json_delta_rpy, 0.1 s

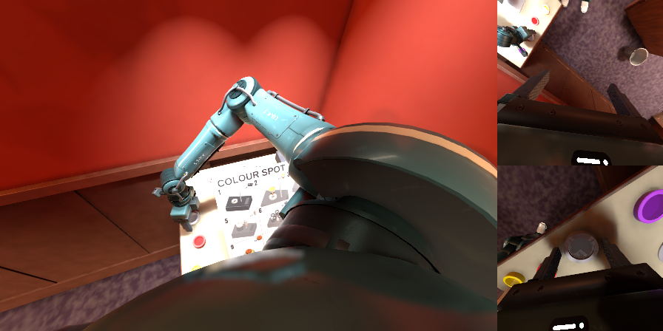R 440 -161 18, -1 -1 -100, 66 -75 0, 76. L 434 165 490, 0 0 -100, 0 100 0, 110. Base. Head -50 44. Camera 82 -63 586, 46 -55 -70, -77 -64 0

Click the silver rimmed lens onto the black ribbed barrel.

{"right": {"position": {"x": 0.1, "y": -0.2, "z": -0.8}, "grip": 0.33}}
